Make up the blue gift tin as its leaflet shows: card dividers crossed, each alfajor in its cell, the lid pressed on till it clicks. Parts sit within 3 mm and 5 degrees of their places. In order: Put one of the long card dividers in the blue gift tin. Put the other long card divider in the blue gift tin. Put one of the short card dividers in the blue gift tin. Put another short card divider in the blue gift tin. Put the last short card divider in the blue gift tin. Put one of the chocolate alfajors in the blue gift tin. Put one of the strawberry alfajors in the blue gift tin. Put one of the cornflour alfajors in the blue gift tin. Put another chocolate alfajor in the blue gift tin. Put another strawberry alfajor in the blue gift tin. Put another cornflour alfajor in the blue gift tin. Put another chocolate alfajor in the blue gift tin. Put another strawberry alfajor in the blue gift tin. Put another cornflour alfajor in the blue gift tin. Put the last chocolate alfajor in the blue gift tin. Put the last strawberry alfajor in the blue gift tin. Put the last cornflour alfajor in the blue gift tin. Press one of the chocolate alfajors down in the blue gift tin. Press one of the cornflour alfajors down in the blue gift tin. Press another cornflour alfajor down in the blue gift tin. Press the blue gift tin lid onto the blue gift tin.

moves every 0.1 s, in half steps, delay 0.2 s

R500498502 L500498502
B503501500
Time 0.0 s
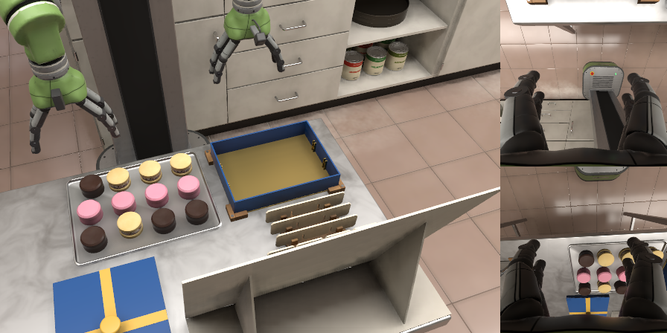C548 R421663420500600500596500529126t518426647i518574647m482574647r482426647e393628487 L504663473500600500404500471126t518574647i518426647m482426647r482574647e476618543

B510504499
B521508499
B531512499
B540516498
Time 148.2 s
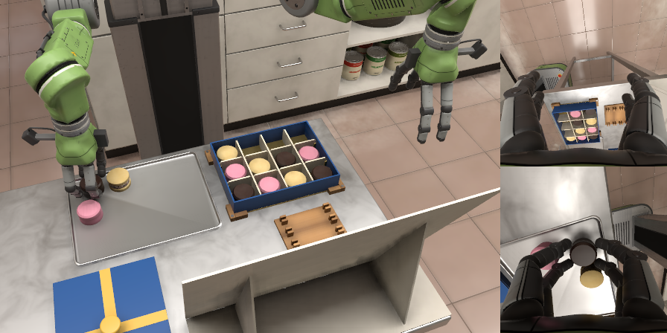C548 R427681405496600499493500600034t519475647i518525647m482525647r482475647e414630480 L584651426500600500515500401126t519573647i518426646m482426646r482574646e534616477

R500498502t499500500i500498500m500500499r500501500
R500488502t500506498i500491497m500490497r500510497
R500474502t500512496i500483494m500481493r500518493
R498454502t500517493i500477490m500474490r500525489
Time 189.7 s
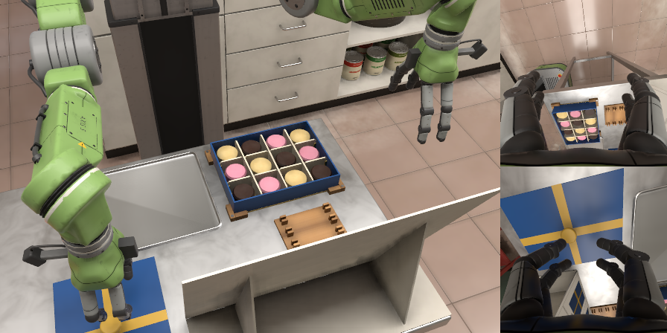C548 R452669338500600502483498599044t519468646i518527646m482528646r482472646e432614413 L584651426500600500515500401126t519573647i518426646m482426646r482574646e534616477

R484496480498488500500t500498501
R490498490498492502500
hold
R500498502498500500500
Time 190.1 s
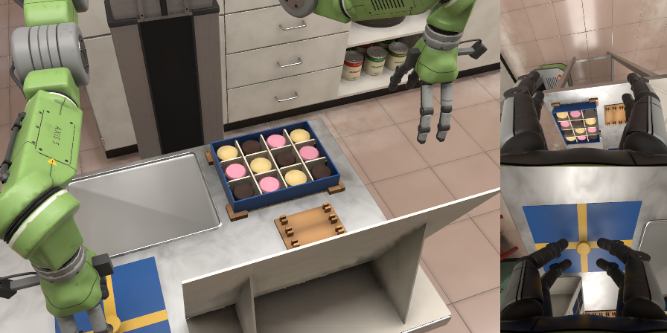C548 R447669331501600501470499595043t519470647i518529646m482529646r482471646e430609407 L584651426500600500515500401126t519573647i518426646m482426646r482574646e533616477

hold
hold
hold
R499512504
R501530504
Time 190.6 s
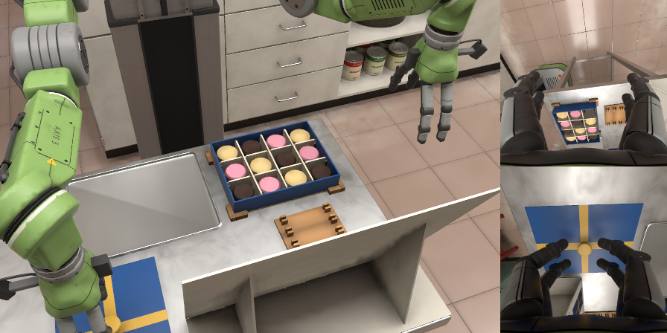C548 R447669331501600500470500595043t519470647i518529646m482529647r482471647e430609407 L584651426500600500515500401126t519573647i518426646m482426646r482574646e534616477

R501546504
R501552504498500502500
R499546504
R499532504
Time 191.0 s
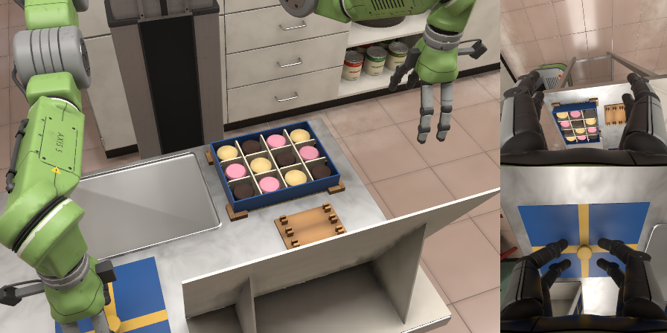C548 R447673331501600500470500595043t519470647i518529646m482529647r482470647e430611407 L584651426500600500515500401126t519573647i518426646m482426646r482574646e534616477

R498516502
hold
hold
Rt500503500i500498500m500497500r500503500
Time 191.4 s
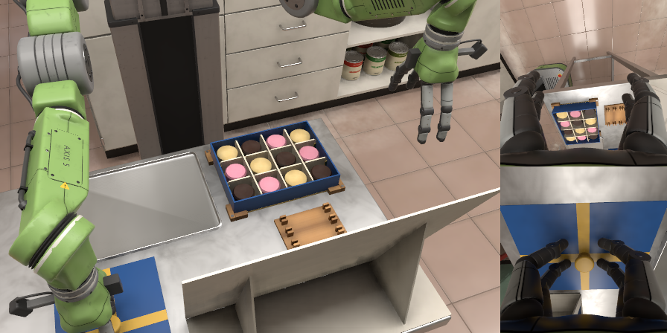C548 R447682331500600500470500595043t519470647i518529646m482529647r482470647e430613407 L584651426500600500515500401126t519573647i518426646m482426646r482574646e534616477

Rt500505500i500496500m500495500r500505500
Rt500505500
R499498504t500505500i500496500m500495500r500505500
Rt500505500i500496500m500495500r500505500e502478492
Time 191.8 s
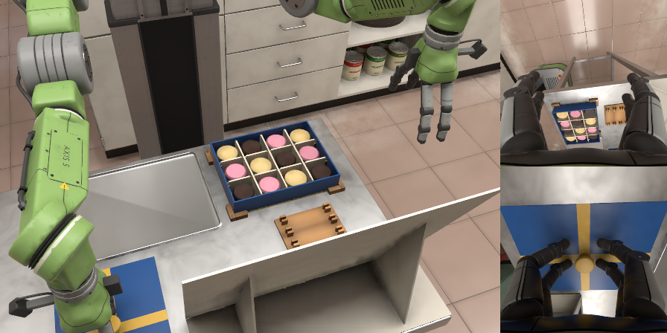C548 R447682331500600499470500595038t519473647i518527646m482526647r482473647e430613407 L584651426500600500515500401126t519573647i518426646m482426646r482574646e534616477

Rt500505500i500496500m500495500r500505500
Rt500505500i500496500m500495500r500505500e500482492
Rt500505500i500496500m500495500r500505500e501484494
Rt500505500i500496500m500499500r500505500
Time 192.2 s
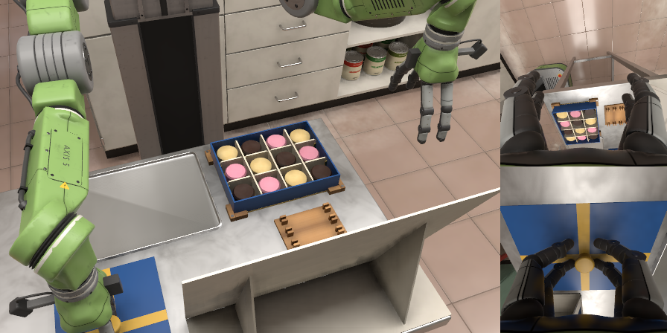C548 R447682331500600499470500595027t519479647i518522646m482521647r482479647e430613407 L584651426500600500515500401126t519573647i518426646m482426646r482574646e534616477

Rt500505500i500496500m500501500r500501500
Rt500505500i500496500r500500499
Rt500505500i500496500
Rt500505500i500496500r500499500
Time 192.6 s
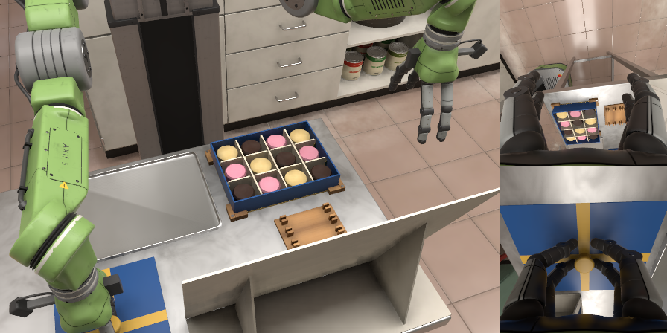C548 R447682331500600500470500595018t519485647i518519646m482520647r482481647e430611407 L584651426500600500515500401126t519573647i518426646m482426646r482574646e533616477

Rt500505500i500496500
Rt500505500i500496500
Rt500505500i500496500
Ri500496500
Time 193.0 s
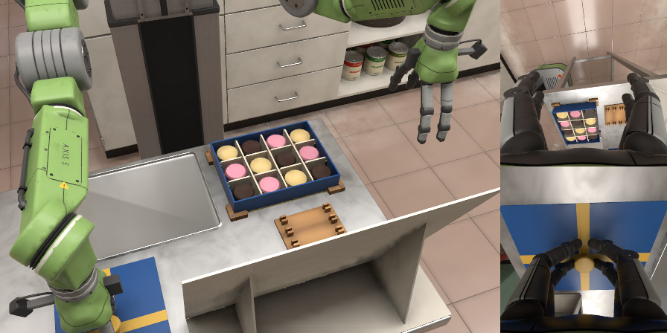C548 R447682331500600500470500595007t519491647i518514646m482521647r482480647e430611407 L584651426500600500515500401126t519573647i518426646m482426646r482574646e533616477

Ri500496500
Ri500496500
Ri500495500
Ri500495500
Rt500504498i500495498m500494498r500506498
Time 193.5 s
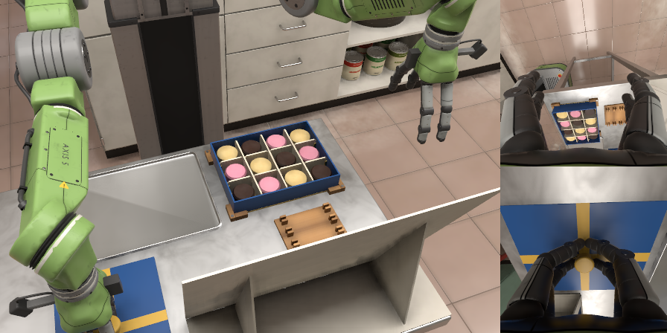C548 R447682331500600499470500595000t519495647i518509647m482521647r482480647e430611407 L584651426500600500515500401126t519573647i518426646m482426646r482574646e533616477

Rt500512494i500485492m500483494r500517494
Rt500520489i500474484m500471487r500528487
Rt500524485i500467478m500466482r500534482
hold
